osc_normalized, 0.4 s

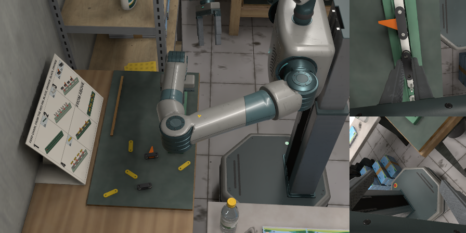R 359 -247 105, -8 68 -73, 51 -60 -61, 128. L 482 75 56, 0 0 -100, -100 1 0, 15. Base. Camera 399 1239 1496, 5 -61 -79, -100 -5 -3

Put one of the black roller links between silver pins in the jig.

[0.000, 0.000, 0.000, 0.000, 0.000, 0.000, -1.00, 0.000, 0.010, -0.049, 0.000, 0.000, 0.000, 0.85, 0.000, 0.000, 0.000]
